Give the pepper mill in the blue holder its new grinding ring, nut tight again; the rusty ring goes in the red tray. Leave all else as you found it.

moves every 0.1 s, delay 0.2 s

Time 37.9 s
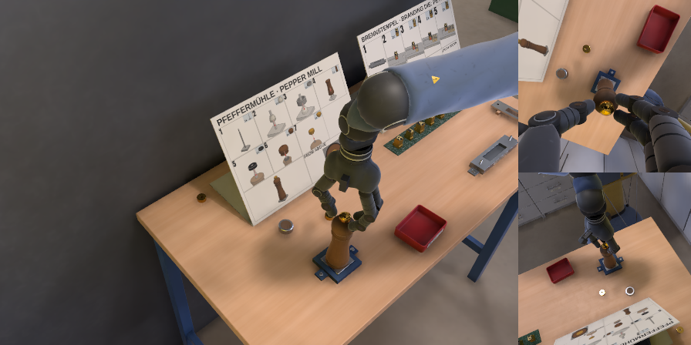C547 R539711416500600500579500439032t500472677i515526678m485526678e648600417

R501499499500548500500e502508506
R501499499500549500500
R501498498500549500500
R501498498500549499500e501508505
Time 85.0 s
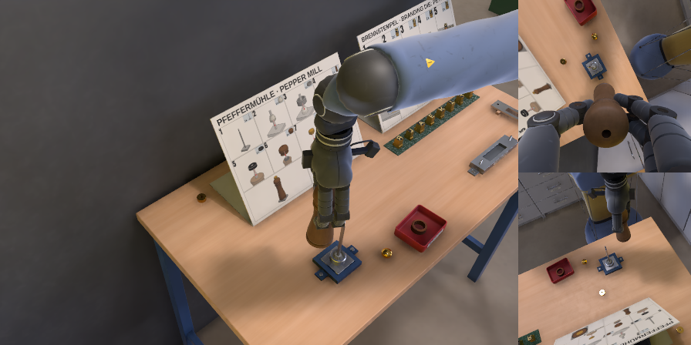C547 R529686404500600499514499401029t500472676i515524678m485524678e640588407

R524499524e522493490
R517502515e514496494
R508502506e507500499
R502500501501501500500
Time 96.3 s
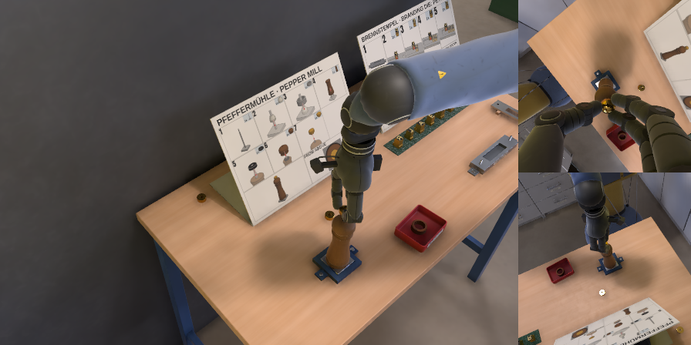C547 R540706414500600500495500600011t500485673i515520677m485517676e648595412

hold
R500499499
hold
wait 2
R501503497
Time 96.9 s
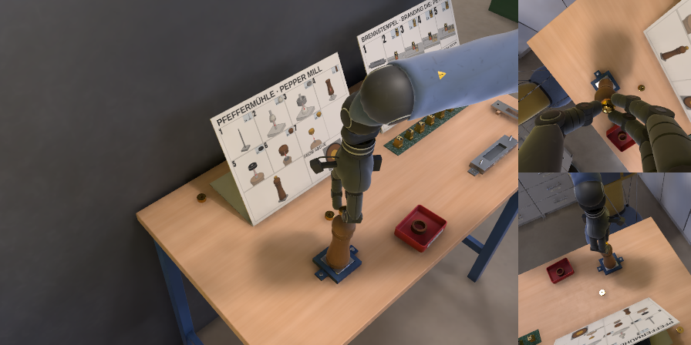C547 R540706415500600500495500600011t500485673i515520677m485517676e648595413

R501507497
R501508497
R500507498
R500505498
R499504499
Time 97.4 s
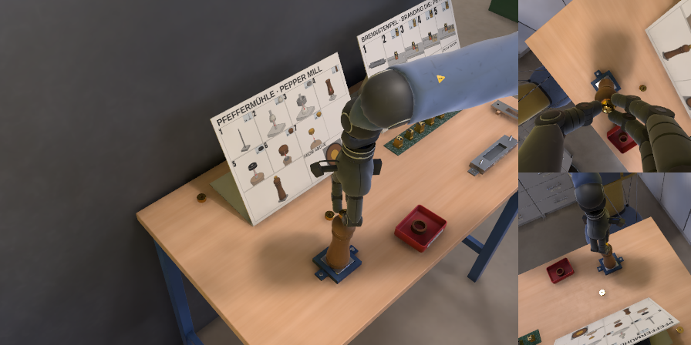C547 R540709414500600500495500600011t500485673i515520677m485517676e648596414

R499502499
hold
hold
R499501499500520500500e499504504
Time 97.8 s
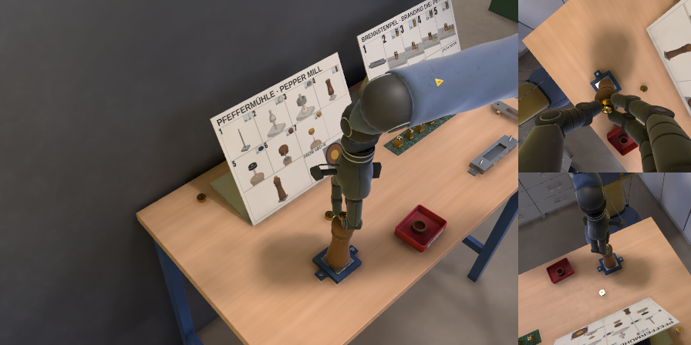C547 R540711414500600500495500600011t500484673i515519676m485516676e648597414

R498501499500540499500
R497501499500550500500e498510508
R497501499500551500500
R498501499499551500500e500511508
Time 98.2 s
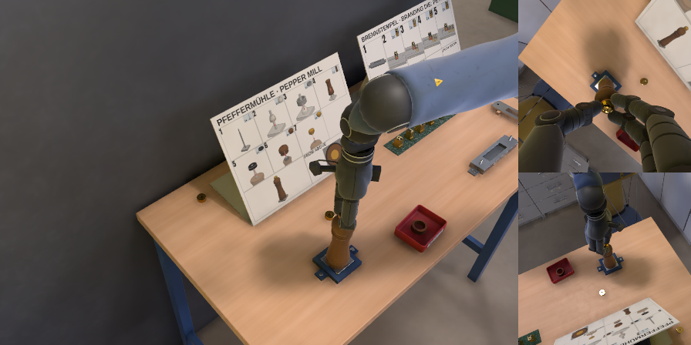C547 R540711414500600500531500595011t500484673i515519676m485516676e647598416

R498501500499551500500
R498501501500551500500
R498501501500551500500e500510508
R499501501500550500500
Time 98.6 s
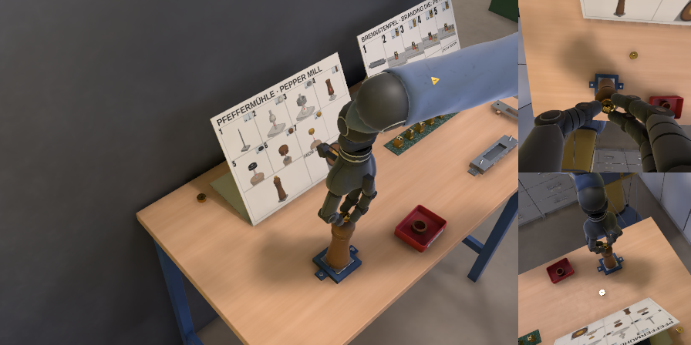C547 R539711415500600500587500549011t500484673i515519676m485516676e647602419

R499501501500550500500
R500501501500551500500e501510506
R500501502500551500500
R501501501501551500500
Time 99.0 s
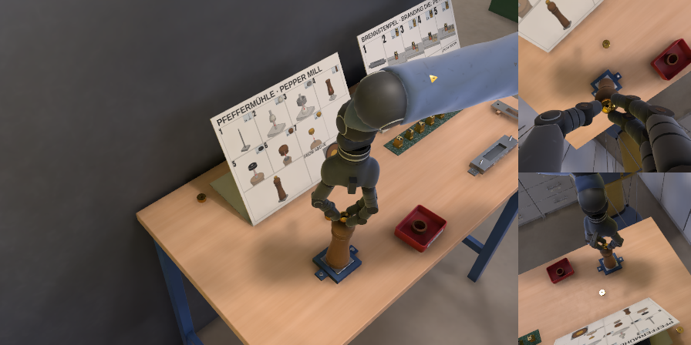C547 R538711415500600500598500478011t500485673i515519676m485516676e647605421

R501501501501551500500e502509506
R501501501500551500500
R501501501500551500500e502509506
R502501501500551500500
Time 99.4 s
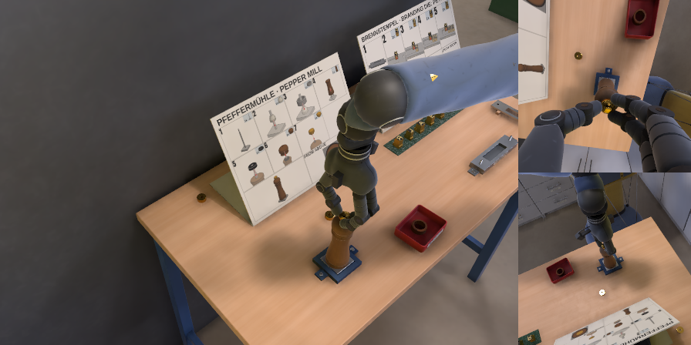C547 R539711416500600500558500418011t500484673i515519676m485516676e647608423

R503501500500551499500e502508505
R503501500500550499500e502505503
R502501499501548500500e502494495
R502501499501547500500e503494495
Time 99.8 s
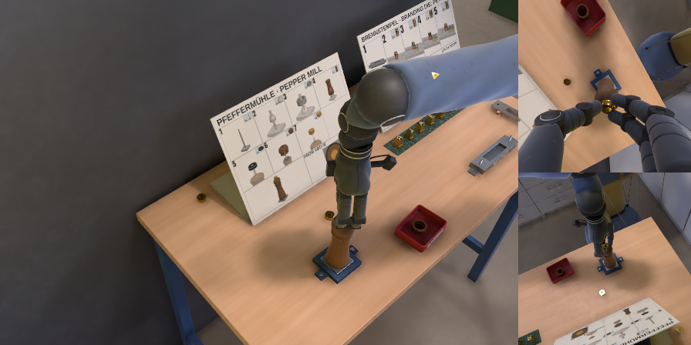C547 R540711417500600499488499401011t500485673i515519676m485516676e648610424

R502500498500548500500
R502501498500548499500e502507505
R502501498500548499500
R501500497500549499500e501507505
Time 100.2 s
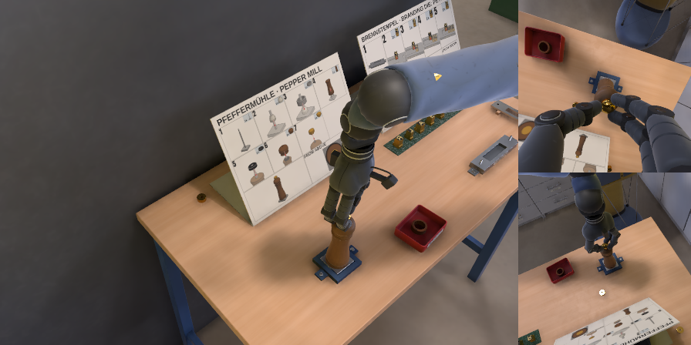C547 R540711416499600500427499431011t500485673i515519676m485516676e649609423

R501501497500549500500e501504502
R501501497501548499500e500492495
R501500496500547499500e500493495
R500500496500547500500e500501500
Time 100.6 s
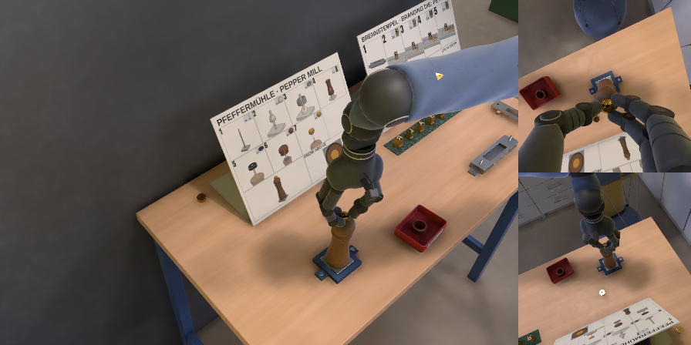C547 R541711416500600500400500494011t500485673i515519676m485516676e649608423

R500501497500548500500e501507505
R499501497500540500500
R499500498500521500500
R500500499500506500500
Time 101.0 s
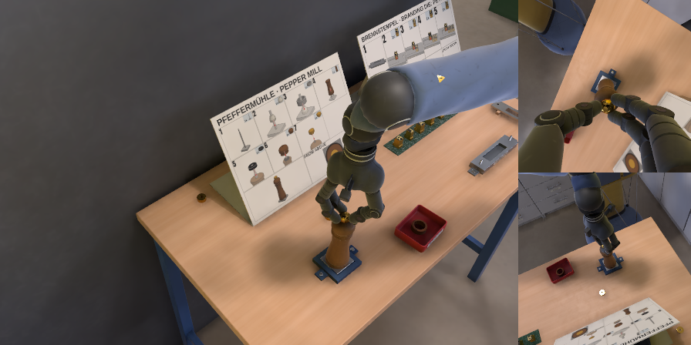C547 R541711415500600500419500558011t500484673i515519676m485516676e649609423

Ri500480491m500487495
hold
R499501498500501499500t500512495i500488496m500493498
Rt500501500i500499500m500499500e499496497
